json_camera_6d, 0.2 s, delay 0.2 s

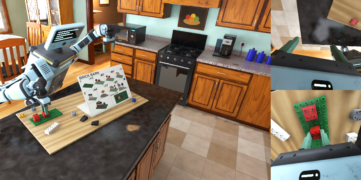R -612 148 1284, -7 88 46, -76 -35 56, 31. L -260 -393 1856, -8 88 46, -62 32 -71, 110. Base. Camera 831, 7 -88 -47
{"right": {"position": [-0.612, 0.148, 1.284], "rotation": [-0.652, 0.313, -0.691, -0.756, -0.347, 0.556], "gripper": 0.031}, "left": {"position": [-0.260, -0.393, 1.856], "rotation": [0.779, 0.343, -0.524, -0.622, 0.323, -0.714], "gripper": 0.110}, "base": [0.000, 0.000, 0.000]}

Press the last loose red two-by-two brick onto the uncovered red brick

{"right": {"position": [-0.613, 0.149, 1.284], "rotation": [-0.652, 0.312, -0.691, -0.755, -0.351, 0.554], "gripper": 0.000}, "left": {"position": [-0.260, -0.393, 1.854], "rotation": [0.780, 0.343, -0.524, -0.622, 0.323, -0.713], "gripper": 0.110}, "base": [0.000, 0.000, 0.000]}
